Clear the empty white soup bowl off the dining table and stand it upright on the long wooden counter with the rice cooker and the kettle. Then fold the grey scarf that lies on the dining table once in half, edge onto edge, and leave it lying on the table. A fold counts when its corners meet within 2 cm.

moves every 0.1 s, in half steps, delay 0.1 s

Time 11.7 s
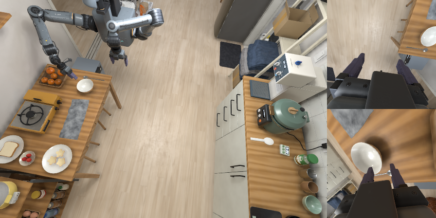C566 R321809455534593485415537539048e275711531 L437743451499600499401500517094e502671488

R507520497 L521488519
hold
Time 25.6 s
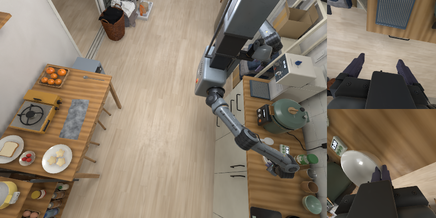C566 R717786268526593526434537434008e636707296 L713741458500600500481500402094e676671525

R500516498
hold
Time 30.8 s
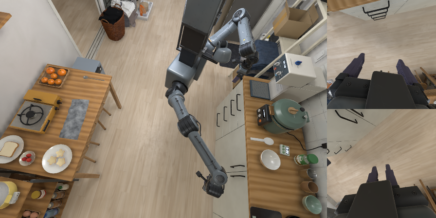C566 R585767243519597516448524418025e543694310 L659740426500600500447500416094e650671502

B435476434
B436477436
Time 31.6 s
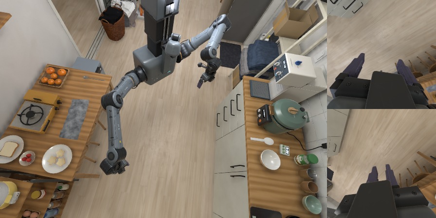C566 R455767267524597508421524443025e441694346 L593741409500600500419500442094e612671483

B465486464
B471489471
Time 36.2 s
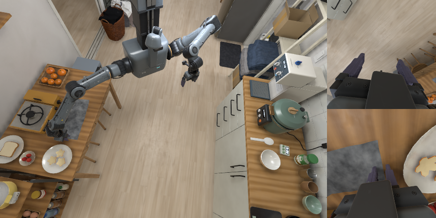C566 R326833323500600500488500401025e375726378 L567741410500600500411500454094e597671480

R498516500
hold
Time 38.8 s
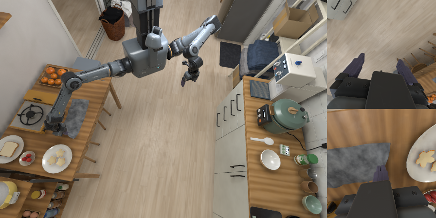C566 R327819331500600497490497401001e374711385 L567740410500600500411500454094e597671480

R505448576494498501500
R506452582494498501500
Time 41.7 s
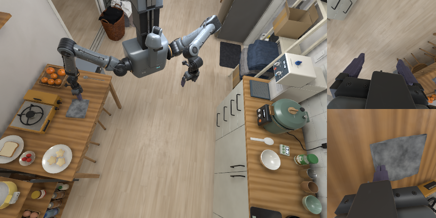C566 R334827411500593463500463407001e365693435 L567741410500600500411500454094e597671480

R499466469
R498468471
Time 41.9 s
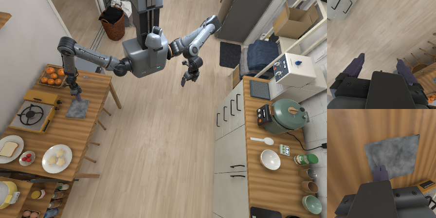C566 R334823408500593463500463407001e367690434 L567741410500600500411500454094e597671480

R498474475e516482488
R498480484e513486484
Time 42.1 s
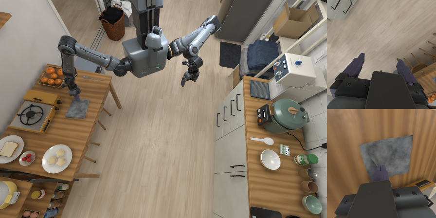C566 R334820405500593463500463407001e369687433 L567741410500600500411500454094e597671480

R501488490e506492489
Re501498496
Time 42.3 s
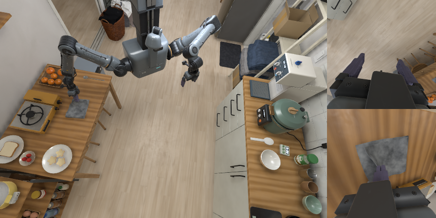C566 R333818403500593463500463407001e370685431 L567741410500600500411500454094e597671480

hold
hold
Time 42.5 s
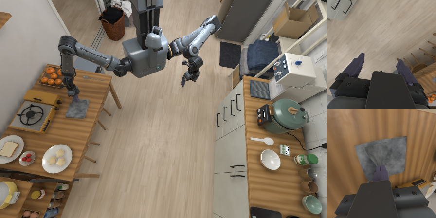C566 R334817402500593463499463407001e370685430 L567740410500600500411500454094e597671480

hold
hold
R501516504
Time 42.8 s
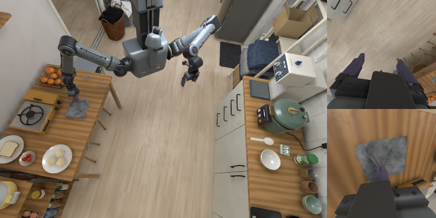C566 R334817402500593463499463407001e370685430 L567741410500600500411500454094e597671480

R503534507
R505540507
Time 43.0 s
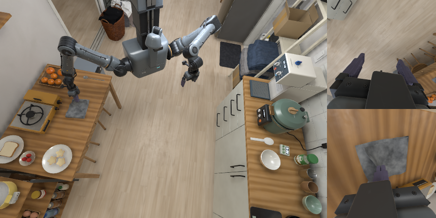C566 R334820403500593463500463407001e369686430 L567741410500600500411500454094e597671480

R505538507
R505534505
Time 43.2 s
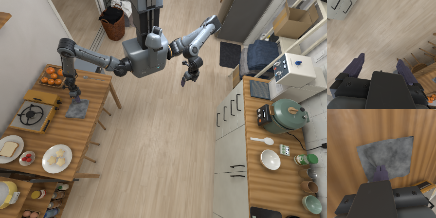C566 R334824403500593463500463407001e367689430 L567741410500600500411500454094e597671480

R505530505
R503516505
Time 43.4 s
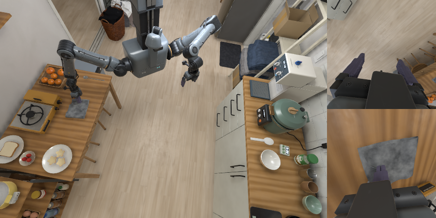C566 R335828404500593463500463407001e365692430 L567741410500600500411500454094e597671480

R500504502
R498500500
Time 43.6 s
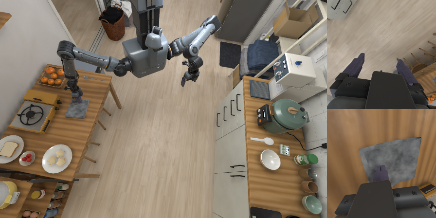C566 R335829404500593463500463407001e364694430 L567740410500600500411500454094e597671480

hold
R500500502
R498502512
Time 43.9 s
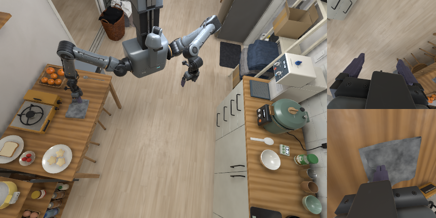C566 R335829404500593463500463407001e364694430 L567741410500600500411500454094e597671480

R496502524
R495502532
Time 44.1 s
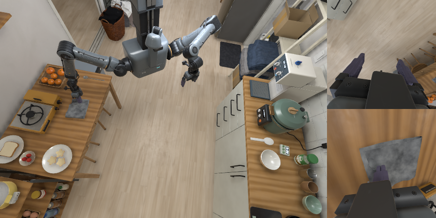C566 R335829405500593463500463407001e364694430 L567741410500600500411500454094e597671480

R495502532
R498504528
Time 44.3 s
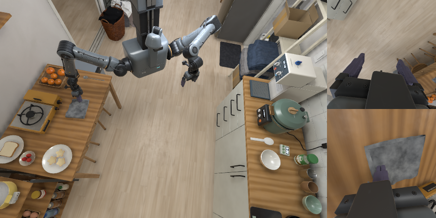C566 R334829409500593463500463407001e364694431 L567741410500600500411500454094e597671480

R499504522
R498502512
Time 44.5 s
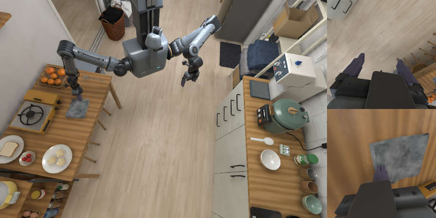C566 R334830412500593463500463407001e363695432 L567741410500600500411500454094e597671480

hold
hold
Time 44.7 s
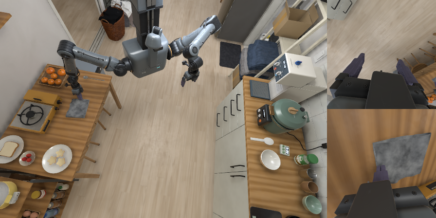C566 R334830414500593463500463407001e363695433 L567741410500600500411500454094e597671480

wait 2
R497500506
R496500512
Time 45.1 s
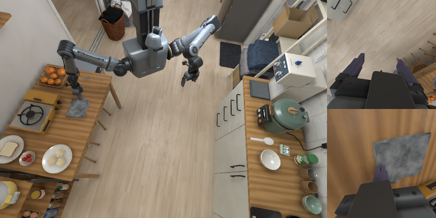C566 R334830414500593463500463407001e363695433 L567741410500600500411500454094e597671480

R497500510
hold
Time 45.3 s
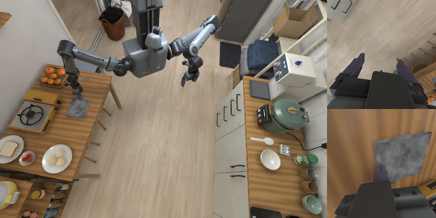C566 R333830415500593463500463407001e363696433 L567741410500600500411500454094e597671480

hold
hold
R500500500500500500519
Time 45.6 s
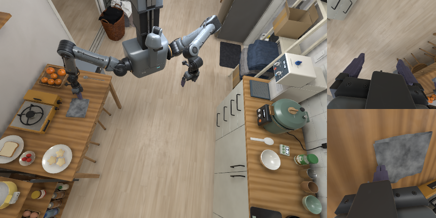C566 R333830415500593463500463407001e363696433 L567741410500600500411500454094e597671480

hold
hold
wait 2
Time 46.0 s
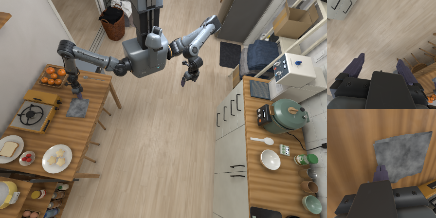C566 R333830415500593463500463407004e363696433 L567741410500600500411500454094e597671480

hold
R500496500
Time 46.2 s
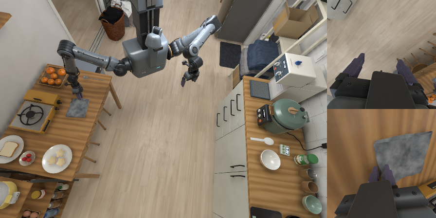C566 R333830415500593463500463407020e363696433 L567741410500600500411500454094e597671480

R499480508
R500460514500500500540
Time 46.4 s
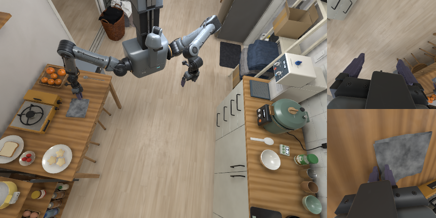C566 R333830415500593463500463407020e363695433 L567741410500600500411500454094e597671480

R502442516506500501540
R504428517512500500540e546440464
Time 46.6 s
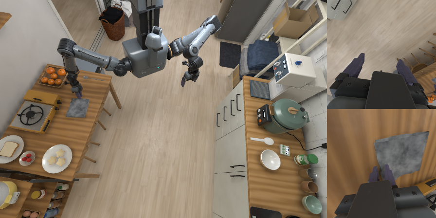C566 R333826417500593463500463407020e365692434 L567741410500600500411500454094e597671480

R504422513516500498540e553444429
R504426511520500499540e555454413
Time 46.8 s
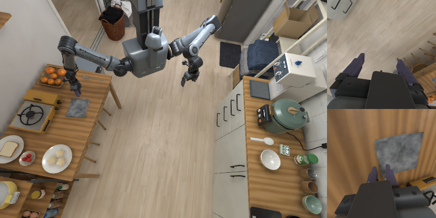C566 R333818419499594467500467406032e370685431 L567741410500600500411500454094e597671480

R505444509516500498540e543472426
R503464505510500500533e526490447
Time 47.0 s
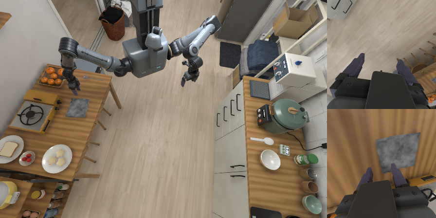C566 R334809420499597475499475403061e377680421 L567741410500600500411500454094e597671480

R502484502e512498472
hold
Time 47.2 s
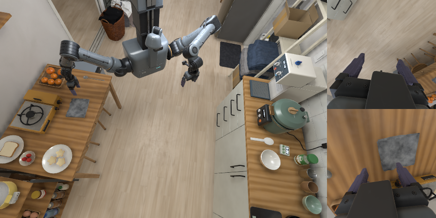C566 R334805421499598479499479402090e380678414 L567741410500600500411500454094e597671480

R500500502
hold
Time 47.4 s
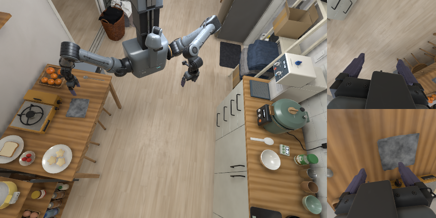C566 R334804421499598479499479402094e380678413 L567741410500600500411500454094e597671480

hold
hold
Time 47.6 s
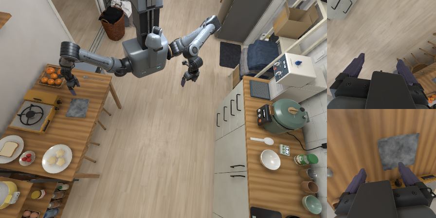C566 R334804421500598479499479402094e380678414 L567741410500600500411500454094e597671480

hold
hold
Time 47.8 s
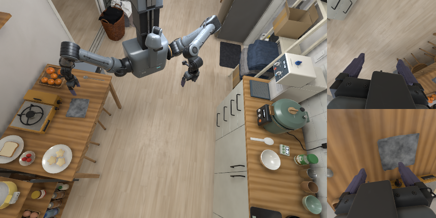C566 R334804421500598479499479402094e380678414 L567741410500600500411500454094e597671480

hold
hold
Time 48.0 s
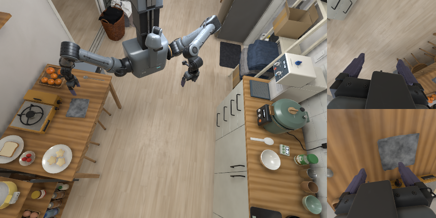C566 R334804421500598479499479402094e380678414 L567741410500600500411500454094e597671480

hold
hold
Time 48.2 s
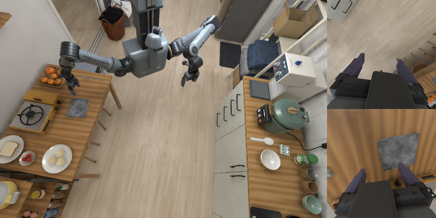C566 R334804421500598479499479402094e380678414 L567741410500600500411500454094e597671480

done
